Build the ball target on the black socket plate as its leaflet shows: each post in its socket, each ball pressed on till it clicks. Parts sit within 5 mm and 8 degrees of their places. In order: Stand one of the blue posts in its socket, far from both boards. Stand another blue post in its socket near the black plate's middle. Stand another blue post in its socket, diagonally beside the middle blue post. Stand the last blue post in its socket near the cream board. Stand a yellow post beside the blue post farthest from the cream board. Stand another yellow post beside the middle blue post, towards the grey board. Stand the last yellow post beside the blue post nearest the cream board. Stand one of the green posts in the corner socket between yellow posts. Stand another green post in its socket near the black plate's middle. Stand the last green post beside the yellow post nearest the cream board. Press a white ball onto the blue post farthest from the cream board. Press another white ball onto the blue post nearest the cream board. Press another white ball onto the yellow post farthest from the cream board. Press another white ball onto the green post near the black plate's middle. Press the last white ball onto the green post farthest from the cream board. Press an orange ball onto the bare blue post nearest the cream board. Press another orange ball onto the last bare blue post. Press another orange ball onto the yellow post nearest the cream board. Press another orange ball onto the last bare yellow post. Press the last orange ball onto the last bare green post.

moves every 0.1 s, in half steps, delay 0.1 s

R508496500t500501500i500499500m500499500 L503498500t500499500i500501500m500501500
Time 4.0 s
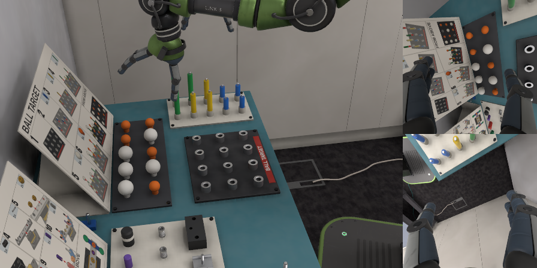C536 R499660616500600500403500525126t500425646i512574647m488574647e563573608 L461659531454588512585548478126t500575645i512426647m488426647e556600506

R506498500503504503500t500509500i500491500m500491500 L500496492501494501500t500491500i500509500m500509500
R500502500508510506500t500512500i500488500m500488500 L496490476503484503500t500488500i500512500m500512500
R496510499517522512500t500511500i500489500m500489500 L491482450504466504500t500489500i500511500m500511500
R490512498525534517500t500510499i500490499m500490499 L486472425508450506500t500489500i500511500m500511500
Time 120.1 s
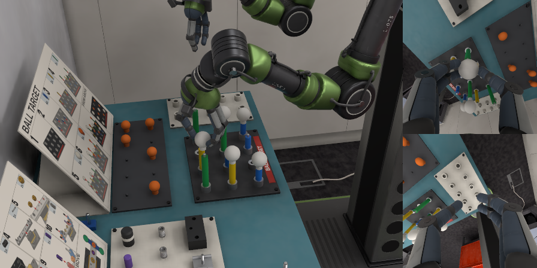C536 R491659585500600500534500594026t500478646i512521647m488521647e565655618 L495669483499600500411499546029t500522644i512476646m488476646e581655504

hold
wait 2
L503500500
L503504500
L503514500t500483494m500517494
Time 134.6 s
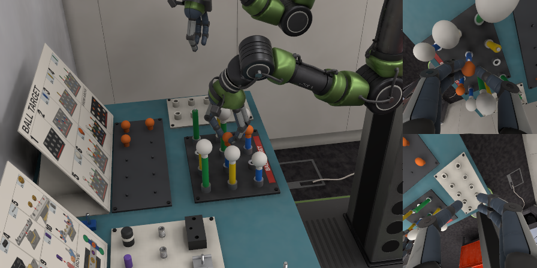C536 R491659585500600500534500594026t500478646i512521647m488521647e565655618 L510683501500600500411500546017t500517645i512483646m488483646e602659514

hold
hold
hold
L503500500
L503504500
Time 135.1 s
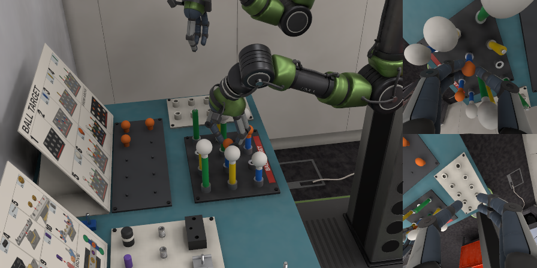C536 R491659585500600500534500594026t500478646i512521647m488521647e565655617 L510686501500600500411500546017t500517645i512483646m488483646e604659514

L503514500
L503522500
L501528501
L501528501
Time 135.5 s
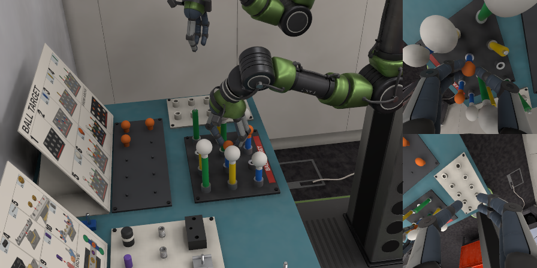C536 R491659585500600500534500594026t500478646i512521647m488521647e565655617 L510688501500600500411500546017t500517645i512483646m488483646e605659514

L503522500
Lt500484493i500513496m500512496
Lt500482492i500514495m500514495
Lt500481492i500515495
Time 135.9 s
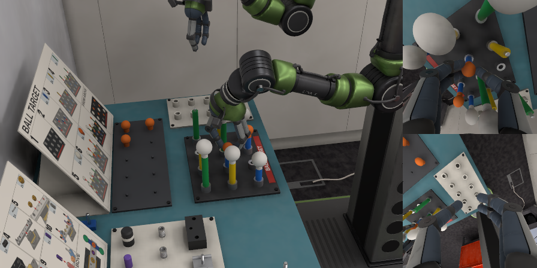C536 R492659585500600500534500594026t500478646i512521647m488521647e565655618 L510690501499600500411499546017t500517645i512483646m488483646e605659514

hold
Lt500486495i500512497m500511497
L506512500t500495498i500504499m500504499
L504508499t500501500i500499500m500499500
L504502499t500502500i500498500m500498500
L503494500t500503500i500497500m500497500
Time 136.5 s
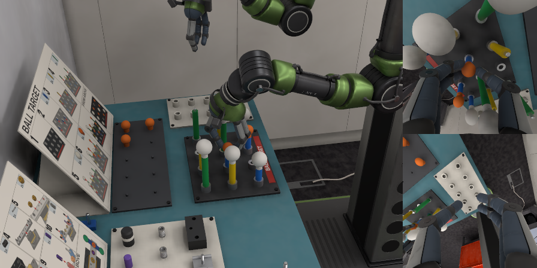C536 R491659585500600500534500594026t500478646i512521647m488521647e565655617 L510690501499600500411499546019t500518644i512482646m488482646e605659514

L504486501t500503500i500496500m500496500
L504482501t500508500i500493500m500493500
L504470501t500507501m500494501
L501452501
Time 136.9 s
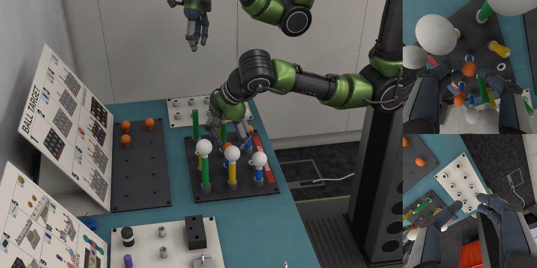C536 R491659585500600500534500594026t500478646i512521647m488521647e565655617 L510689501500600500411500546028t500523644i512478646m488477646e605659514

L499422501
L496400504
L478394521
L457408542
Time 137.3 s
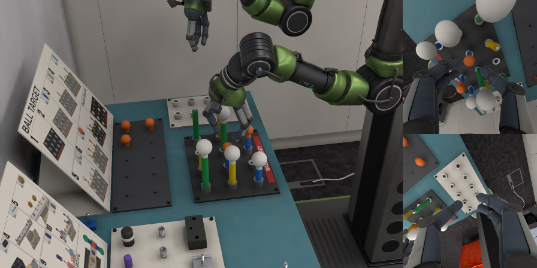C536 R491659585500600500534500594026t500478646i512521647m488521647e565655617 L510677501499600500411499546037t500527645i512474646m488474647e601659513

L434450564
L419492578
L411522586
L409532587
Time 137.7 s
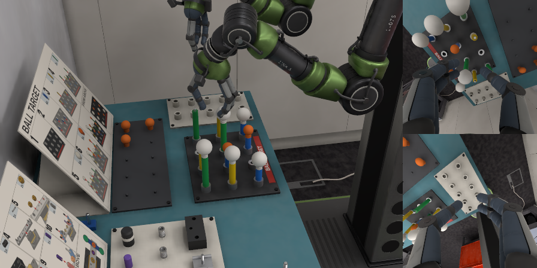C536 R491659585500600500534500594026t500478646i512521647m488521647e565655617 L499666510500600500411500546037t500527645i512474646m488474647e587657512

L409536587
L411538586
L411538586
L408538586
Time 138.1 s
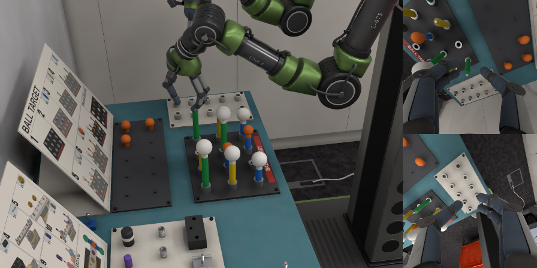C536 R491659585500600500534500594026t500478646i512521647m488521647e565655617 L483672526501600500411501546037t500528645i512474646m488474647e575654515

L408538586
L409542584
L418556579
L429572568
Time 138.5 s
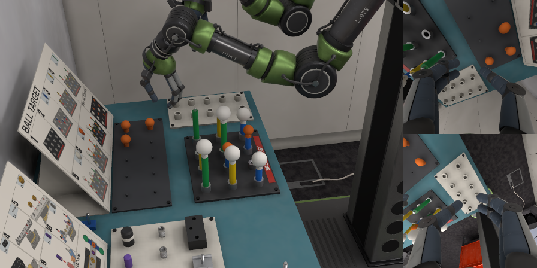C536 R491659585500600500534500594026t500478646i512521647m488521647e565655617 L466680541501600500411501546037t500528645i512474646m488474647e563649521

L452588546
L474594525
L490584507
L499562501
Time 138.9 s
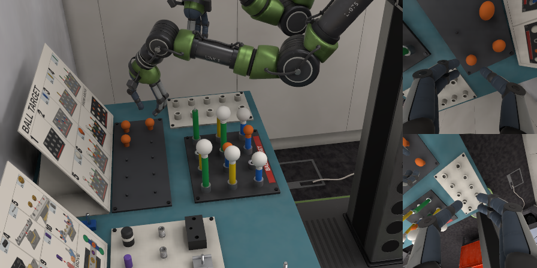C536 R491659585500600500534500594026t500478646i512521647m488521647e565655618 L455694551501600500411501546037t500528645i512474646m488474647e555644525

L501536499
hold
hold
hold
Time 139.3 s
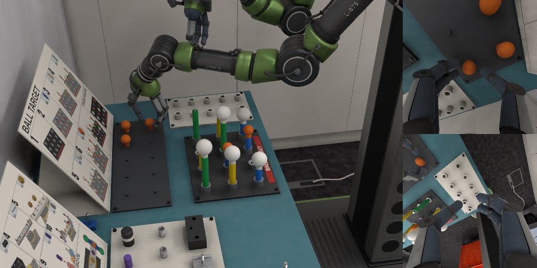C536 R491659585500600500534500594026t500478646i512521647m488521647e565655618 L455702552500600500411500546037t500528645i512474646m488474647e555644525

hold
L503500497t500496500i500503500m500504500
Lt500489500i500511500m500511500
L501502499t500495499i500503500m500504499
Lt500498500i500501500m500502500
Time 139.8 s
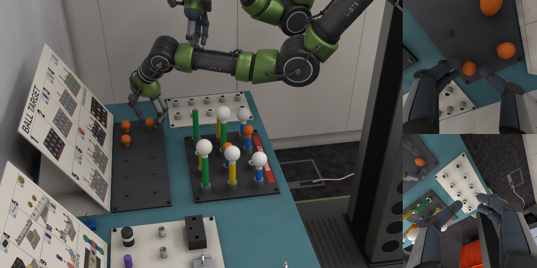C536 R491659585500600500534500594026t500478646i512521647m488521647e565655618 L455703551500600500411500546030t500524645i512477646m488477647e556645525

L501502499t500496500i500504500m500504500
Lt500497500i500504500m500504500
L501498499t500496500i500504500m500505500
L503490500t500497499m500503499
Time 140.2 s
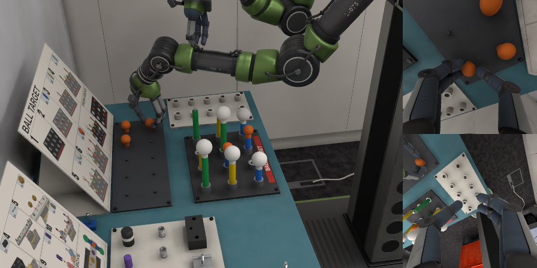C536 R491659585500600500534500594026t500478646i512521647m488521647e565655618 L455703551500600500411500546021t500519645i512481646m488481647e555645525

L503474500t500489496i500507498m500508497
L506456500t500482492i500513495m500514494
L517430495t500481491i500514494m500515494
L536414488t500482492i500515494m500516494
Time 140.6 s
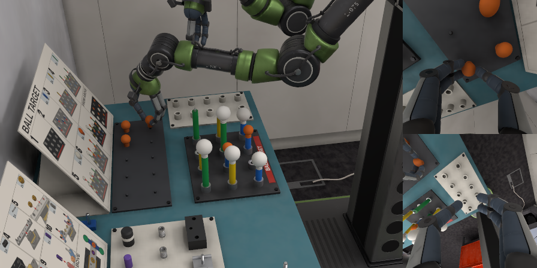C536 R491659585500600500534500594026t500478646i512521647m488521647e565655618 L455699551500600500411500546018t500517644i512482646m488482646e556645525

L564416477t500484494i500513496m500515495
L590430469t500483493i500514495m500516494
L605444462
L611452460
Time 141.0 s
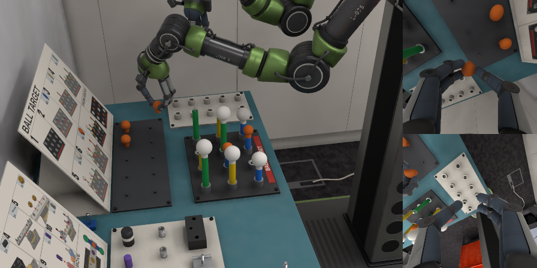C536 R491659585500600500534500594026t500478646i512521647m488521647e565655618 L464685548499600500411499546017t500517644i512483646m488482646e563649523

L614456460
L615458461
L615460461
L613464461
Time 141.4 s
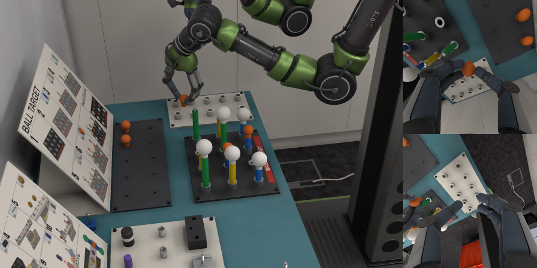C536 R491659585500600500534500594026t500478646i512521647m488521647e565655618 L484677541499600500411499546017t500517644i512483646m488482646e579655519

L604486464
L588512471
L558534480
L529540489t500485494i500513495m500515494
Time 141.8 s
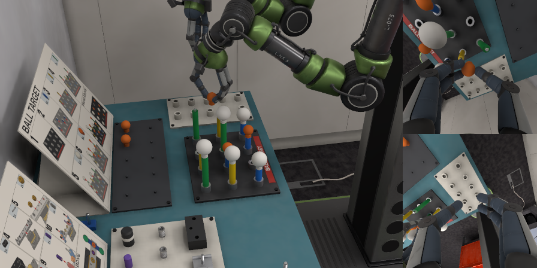C536 R491659585500600500534500594026t500478646i512521647m488521647e565655618 L502674535499600500411499546017t500517644i512483646m488482646e594659516

L509528497t500489496i500510496m500512496
hold
hold
hold
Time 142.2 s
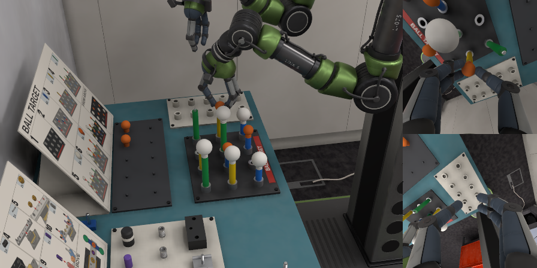C536 R491659585500600500534500594026t500478646i512521647m488521647e565655617 L506679533500600500411500546017t500517644i512483646m488482646e600659515

hold
L503502500
L503506500
L501516501
L501524501
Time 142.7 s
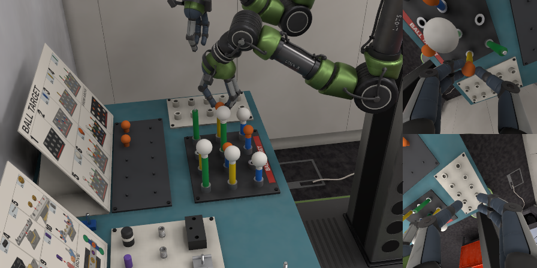C536 R491659585500600500534500594026t500478646i512521647m488521647e565655617 L506680533500600500411500546017t500517644i512483646m488482646e600659515

L503528500
L503528500
L504524499t500487496
Lt500485494i500512496m500514495
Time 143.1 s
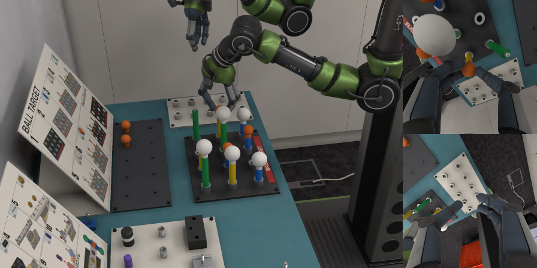C536 R492659585500600500534500594026t500478646i512521647m488521647e565655617 L505683534499600500411499546017t500517644i512483645m488483646e601659515

Lt500482493i500513496
Lt500482492m500515495
hold
Lt500486495i500510497m500512496
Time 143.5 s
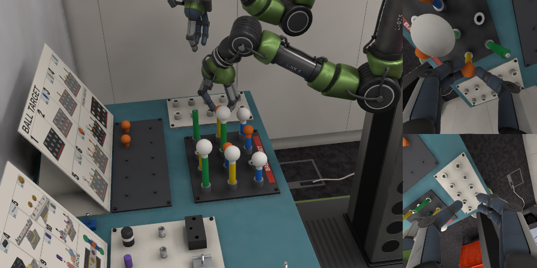C536 R491659585500600500534500594026t500478646i512521647m488521647e565655617 L505683534499600500411499546017t500517644i512483645m488483646e601659515

L506512500t500495499i500504499m500504499
L506506500t500501500i500499500m500499500
L504502499t500502500i500498500m500498500
L504494499t500503500i500497500m500497500
L503486500t500504500i500496500m500496500
L504482501t500508501i500493501m500493500
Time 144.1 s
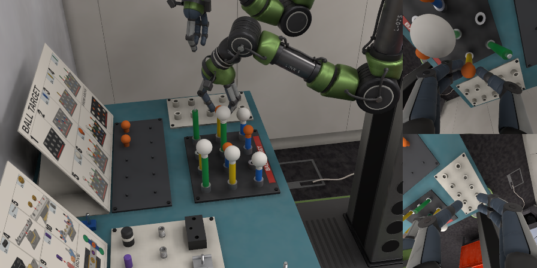C536 R491659585500600500534500594026t500478646i512521647m488521647e565655617 L505683533500600500411500546023t500520644i512480645m488480646e601659515

L503472500
L496456499
L466444499t500502501
L432446499
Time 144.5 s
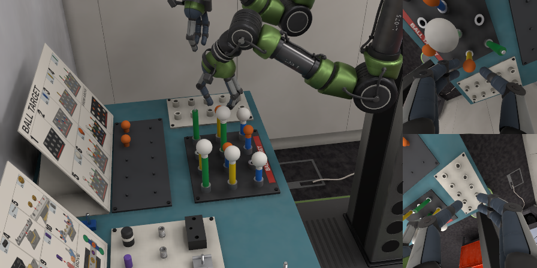C536 R491659585500600500534500594026t500478646i512521647m488521647e565655617 L505678533499600500411500546036t500527645i512474646m488474646e599659515

L401470498
L381496498
L373514497
L370520495
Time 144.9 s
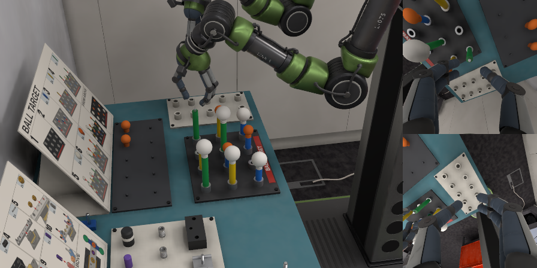C536 R491659585500600500534500594026t500478646i512521647m488521647e565655617 L487673533500600500411500546037t500528646i512474646m488473646e582656517

L370520495
L370520495
L370522497
L373528497
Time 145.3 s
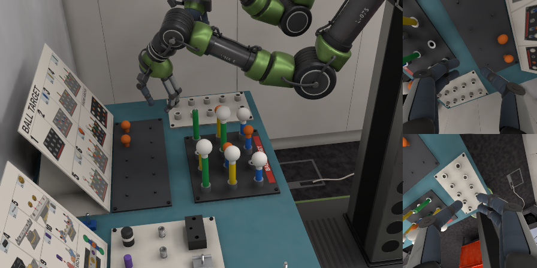C536 R491659585500600500534500594026t500478646i512521647m488521647e565655617 L463677532501600500411501546037t500528646i512473646m488473646e563649518

L385548496
L402572497
L435592496
L465598498
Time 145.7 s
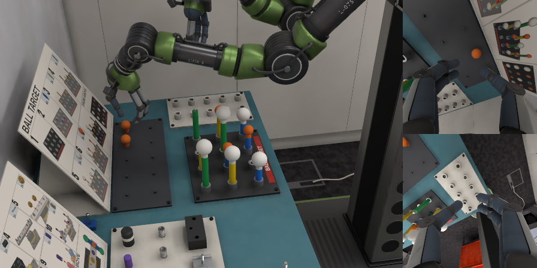C536 R491659585500600500534500594026t500478646i512521647m488521647e565655618 L443687532501600500411501546037t500528646i512473646m488473646e546638518

L490586498
L500566500
L503538500
hold
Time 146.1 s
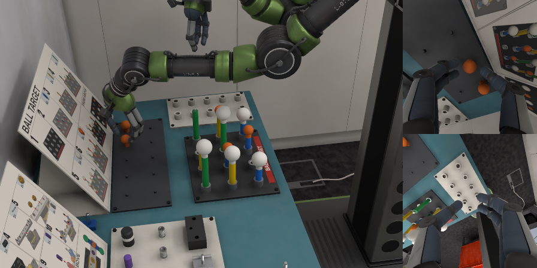C536 R491659585500600500534500594026t500478646i512521647m488521647e565655618 L440701532500600500411500546037t500528646i512473646m488473646e542635518

hold
L503500500
hold
Lt500496500i500503501m500503501
L503500500t500489500i500511501m500511501
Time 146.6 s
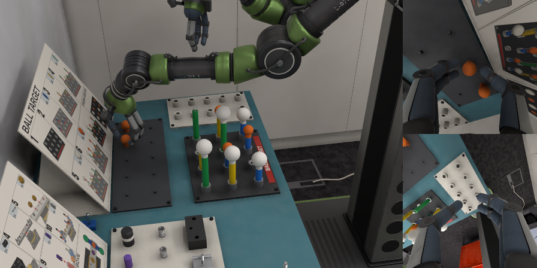C536 R491659585500600500534500594026t500478646i512521647m488521647e565655618 L440703532500600500411500546037t500528646i512473646m488473646e542635518

Lt500492500i500508500m500508500
L501502501t500494498i500505498m500505498
Lt500487495i500510496m500510496
L503502500t500480492i500515495m500514495
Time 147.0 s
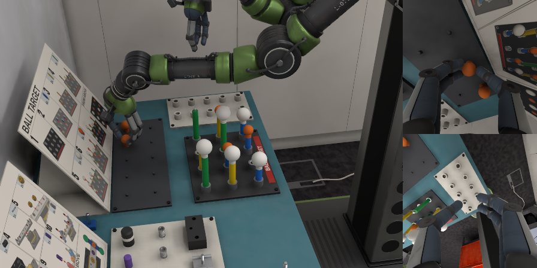C536 R491659585500600500534500594026t500478646i512521647m488521647e565655618 L440703532500600500411500546021t500519645i512481646m488481646e541635518

Lt500481492i500516495m500515495
L503496500
L503490500t500483493
L504474499
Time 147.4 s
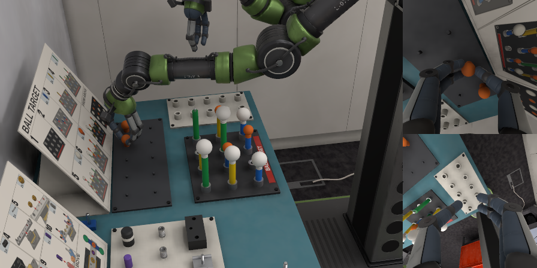C536 R491659585500600500534500594026t500478646i512521647m488521647e565655618 L440703532500600500411500546017t500517644i512482646m488482646e541634518

L509458495
L530444482
L557440467
L583444451
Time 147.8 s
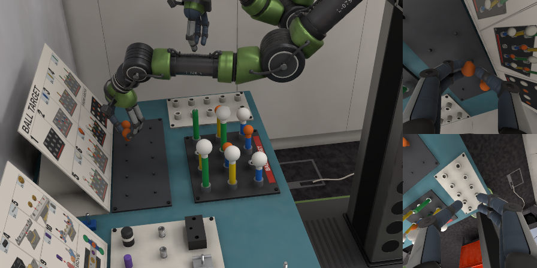C536 R491659585500600500534500594026t500478646i512521647m488521647e565655618 L442696530499600500411499546017t500517644i512482646m488482646e544637518

L597454440
L605460436
L607464436
L606464437
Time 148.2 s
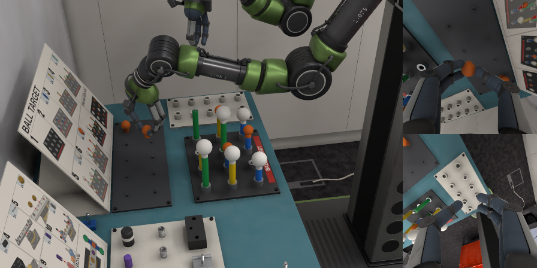C536 R491659585500600500534500594026t500478646i512521647m488521647e565655618 L459687520499600500411499546017t500517644i512482646m488482646e559647514

L606464437
L607462436
L605462436
L602466438
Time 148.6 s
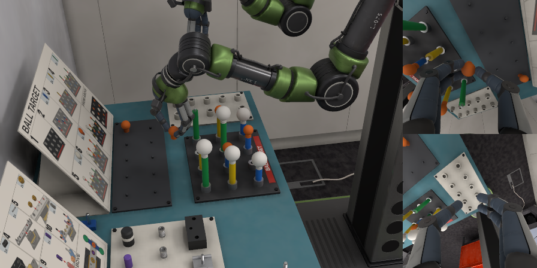C536 R491659585500600500534500594026t500478646i512521647m488521647e565655618 L478681508499600500411499546017t500517644i512482646m488482646e574654511

L592472445
L567492460
L539512477
L516518490
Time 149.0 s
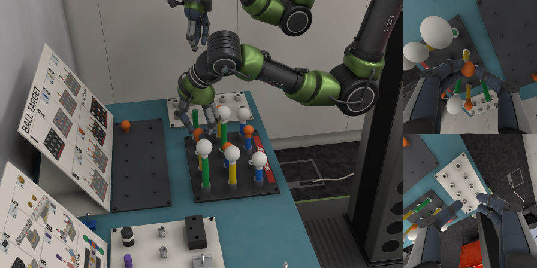C536 R491659585500600500534500594026t500478646i512521647m488521647e565655618 L492677500499600500411499546017t500517644i512482646m488482646e585657510

L506510497
L503502500499500499500
hold
hold
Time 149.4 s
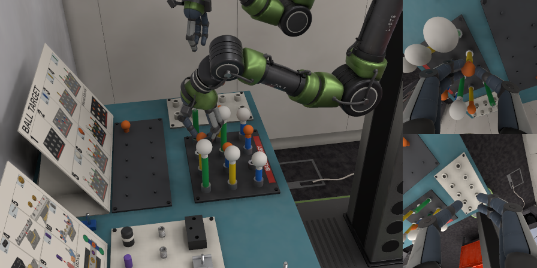C536 R491659585500600500534500594026t500478646i512521647m488521647e565655618 L493679499500600500411500546017t500517644i512482646m488482646e587657510

L501500501
L500504500
L500514500
L501522501
L503528500
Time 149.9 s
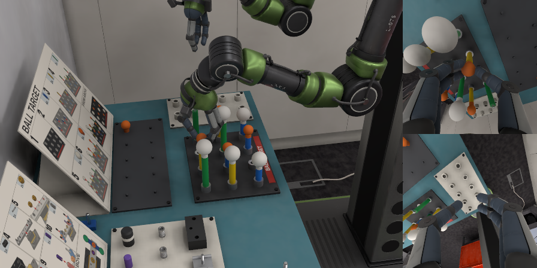C536 R491659585500600500534500594026t500478646i512521647m488521647e565655617 L493680499500600500411500546017t500517644i512482646m488482646e587657510

L503528500
L503522500
hold
hold
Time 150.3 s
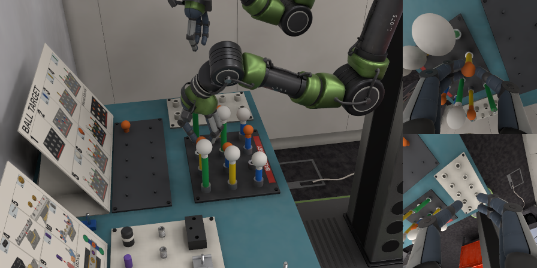C536 R492659585500600500534500594026t500478646i512521647m488521647e565655618 L493683499499600499411500546017t500517644i512483646m488483645e588657510

hold
hold
L506512500t500487495i500511497m500510497
L506508500t500495498i500504499m500504499
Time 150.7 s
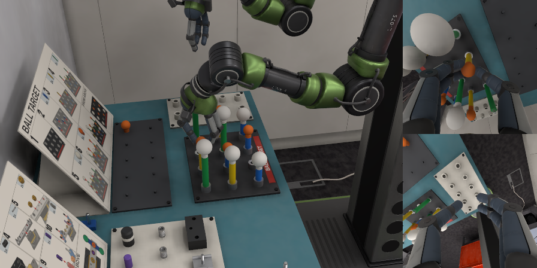C536 R491659585500600500534500594026t500478646i512521647m488521647e565655618 L493683499499600499411500546017t500516644i512483646m488483645e587657510

L504502499t500501500i500499500m500499500
L504496499t500502500i500498500m500498500
L503492500t500503500i500497500m500497500
L503486500t500504500i500496500m500496500
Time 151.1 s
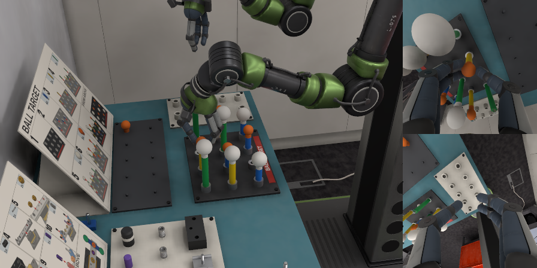C536 R491659585500600500534500594026t500478646i512521647m488521647e565655617 L493683499500600500411500546020t500519644i512481646m488481645e587658510

L503472500t500508501i500493500m500493501
L499458504
L481448521
L458450540
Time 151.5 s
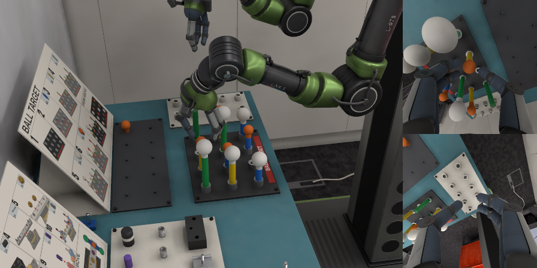C536 R491659585500600500534500594026t500478646i512521647m488521647e565655617 L493679499500600500411500546033t500526645i512475646m488475646e586657510

L434474561
L419504575
L415524582
L413530583t500501500
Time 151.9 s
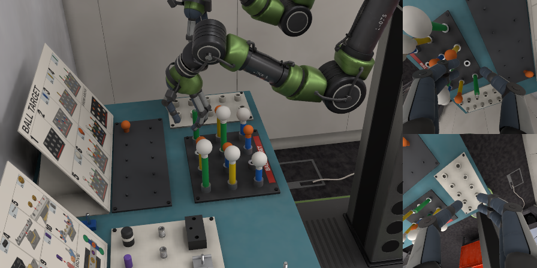C536 R491659585500600500534500594026t500478646i512521647m488521647e565655617 L483674508500600499411501546037t500527645i512473646m488474646e576655510

L413530583
L412532582
L411532583
L411532583
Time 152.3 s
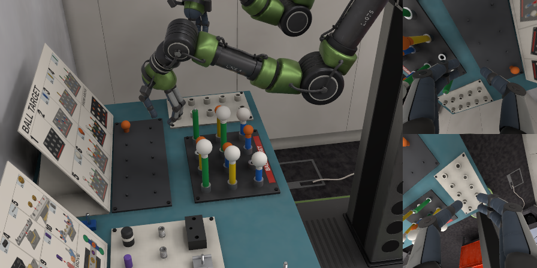C536 R491659585500600500534500594026t500478646i512521647m488521647e565655617 L467680523501600499411501546037t500528645i512473646m488474646e565650514

L411530583
L412532582
L414534580
L418538576
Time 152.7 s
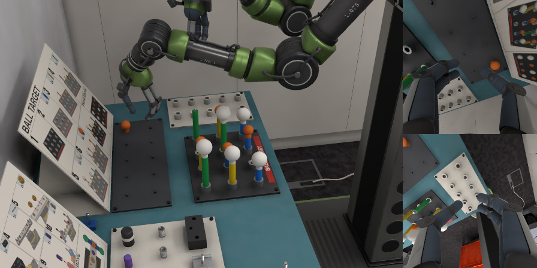C536 R491659585500600500534500594026t500478646i512521647m488521647e565655617 L451686537501600499411501546038t500528645i512473646m488474646e551642520

L438554557
L461570535
L486570514
L497554503
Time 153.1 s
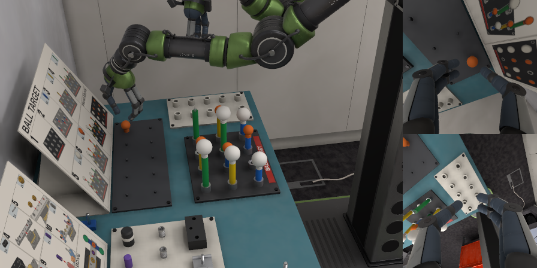C536 R491659585500600500534500594026t500478646i512521647m488521647e565655618 L438695549501600499411501546038t500528645i512473646m488474646e539631526

L503530497
L503512497
hold
hold
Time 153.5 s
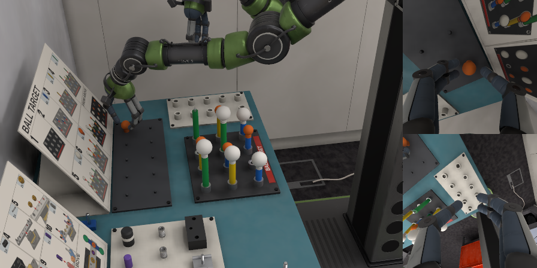C536 R491659585500600500534500594026t500478646i512521647m488521647e565655618 L437702549500600499411500546038t500528645i512473646m488474646e537629526

hold
L501500499t500497500i500503500m500504500
Lt500489500i500511500m500511500
L501500499t500494500i500505500m500504500
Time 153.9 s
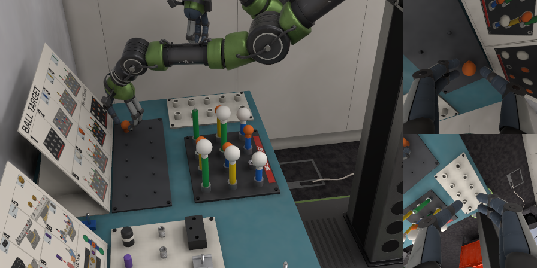C536 R491659585500600500534500594026t500478646i512521647m488521647e565655618 L437703549500600500411500546035t500527645i512474646m488475646e537629526

L503500500t500495499i500504499m500504499
L503502500t500498500i500502500m500503500
Lt500496500i500504500m500504500
L503498500i500503501
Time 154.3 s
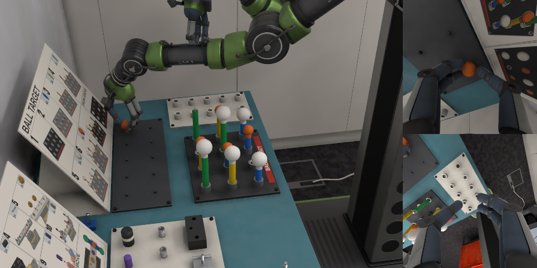C536 R491659585500600500534500594026t500478646i512521647m488521647e565655618 L437703549500600500411500546022t500520645i512481646m488481646e537629526

L503490500t500499500i500500501m500501500
L504476499t500492497i500505498m500507498
L507458499t500485493i500511495m500512495
L521436493t500481492i500515494m500516494
